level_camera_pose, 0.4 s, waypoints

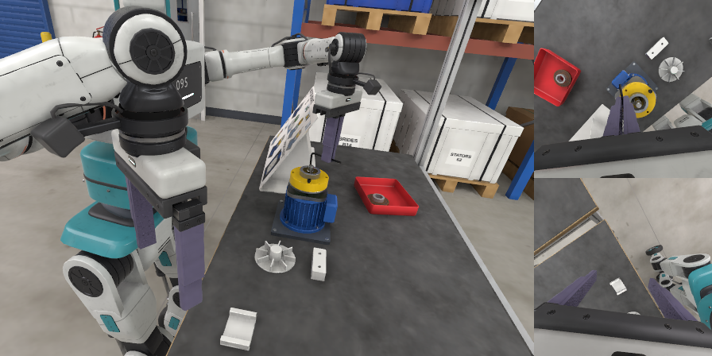R -105 297 300, 0 100 0, -65 0 76, 116. L 183 321 734, 0 100 0, -72 1 -70, 4. Base. Camera 526, 4 48 88, 100 -8 0
R474574325500600500435500576116 L546580433500600500428501430004 B500500500

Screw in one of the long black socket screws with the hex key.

L549580440500600500484500401000
